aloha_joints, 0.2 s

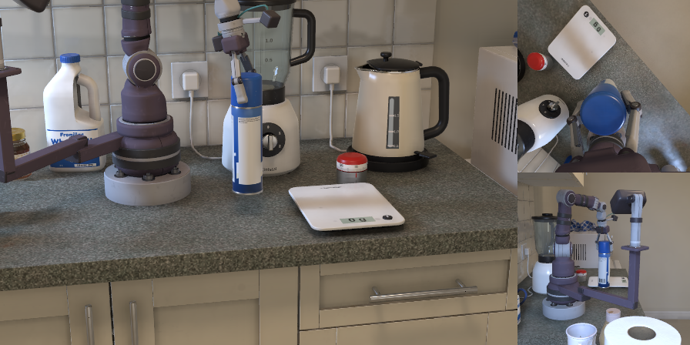R joints -50 -7 -46 110 4 61 -17, 240 9 232, 23 7 -97, 28 -96 0, 56. Camera 1094 -1198 571, -54 78 -31, 82 57 -1
[-0.871, -0.126, -0.806, 1.925, 0.069, 1.064, -0.295, 0.61]

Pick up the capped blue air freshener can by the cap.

[-0.847, 0.096, -0.891, 1.744, -0.331, 1.075, -0.013, 0.51]
